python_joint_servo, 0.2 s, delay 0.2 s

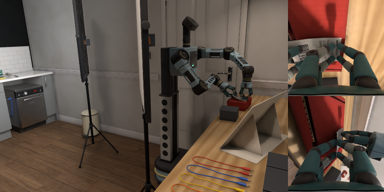R joints 37 1 -84 97 -21 -99 86, 445 68 920, 83 -10 -55, 54 -6 84, 0, tips 19 -4 130, 19 8 130, -19 7 130, -19 -5 130. L joints 93 13 -116 70 -78 67 49, 531 58 907, -1 0 -100, 99 -10 -1, 3, tips 19 10 131, 19 -9 131, -19 -9 131, -19 9 131. Torso joints 754. Base. Camera 710 -1806 1392, -50 83 -25, 86 51 -4
right.servo_j([0.638, 0.025, -1.474, 1.691, -0.363, -1.725, 1.508])
right.gripper.move(0.000)
right.move_thumb(0.019, -0.004, 0.130)
right.move_index(0.019, 0.008, 0.130)
right.move_middle(-0.019, 0.007, 0.130)
right.move_ring(-0.019, -0.005, 0.130)
left.servo_j([1.615, 0.220, -2.024, 1.223, -1.365, 1.176, 0.848])
left.gripper.move(0.003)
left.move_thumb(0.019, 0.010, 0.131)
left.move_index(0.019, -0.009, 0.131)
left.move_middle(-0.019, -0.009, 0.131)
left.move_ring(-0.019, 0.009, 0.131)
torso.move(0.754)
base.move(0.000, 0.000, 0.000)

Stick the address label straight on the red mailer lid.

right.servo_j([0.638, 0.025, -1.474, 1.691, -0.362, -1.724, 1.508])
right.gripper.move(0.001)
right.move_thumb(0.019, 0.007, 0.125)
right.move_index(0.019, -0.009, 0.121)
right.move_middle(-0.019, -0.011, 0.120)
right.move_ring(-0.019, 0.011, 0.122)
left.servo_j([1.596, 0.210, -2.030, 1.208, -1.373, 1.162, 0.847])
left.move_index(0.019, -0.010, 0.131)
left.move_middle(-0.019, -0.010, 0.131)
